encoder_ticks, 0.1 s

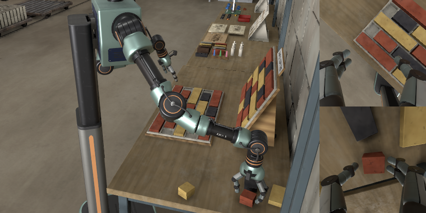R joints 18 45 49 43 -78 21, 427 -626 898, 0 0 -100, 66 -76 -1, 66, tips 0 -42 145, 12 41 147, -12 40 146. L joints -17 9 132 -1 -92 102, 400 290 1010, 39 14 -91, 16 -98 -8, 102, tips 0 60 146, 12 -59 147, -12 -59 147. Torso joints 879. Base. Camera -146 -1456 1791, 23 85 -48, 97 -26 0
2254,2558,2603,2541,1161,2283,66,0,-42,145,12,41,147,-12,40,146,1860,2150,3550,2036,997,3210,102,0,60,146,12,-59,147,-12,-59,147,879,0,0,2048

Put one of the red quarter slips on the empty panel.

2254,2557,2601,2540,1162,2282,63,0,-38,145,12,37,147,-12,36,146,1860,2150,3550,2036,997,3210,102,0,59,145,12,-59,147,-12,-59,147,879,0,0,2048
